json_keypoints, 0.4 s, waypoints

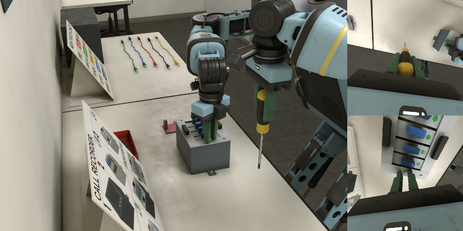R 476 83 119, 1 0 -100, -89 -46 -1, 15. L 435 313 312, -1 0 -100, 1 -100 0, 29. Base. Camera 794 965 702, -20 -85 -48, -97 25 -4
{"right": {"points": [475.1, 82.1, 239.4, 491.8, 90.6, 119.6, 460.9, 74.6, 119.3]}, "left": {"points": [436.1, 313.0, 432.2, 435.7, 288.5, 312.2, 435.2, 337.3, 312.2]}, "base": [0.0, 0.0, 0.000]}

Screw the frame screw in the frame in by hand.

{"right": {"points": [475.4, 81.9, 239.4, 490.8, 89.7, 119.6, 462.5, 75.1, 119.2]}, "left": {"points": [436.1, 312.9, 432.5, 435.5, 302.8, 312.5, 435.3, 322.8, 312.5]}, "base": [0.1, 0.0, 0.000]}
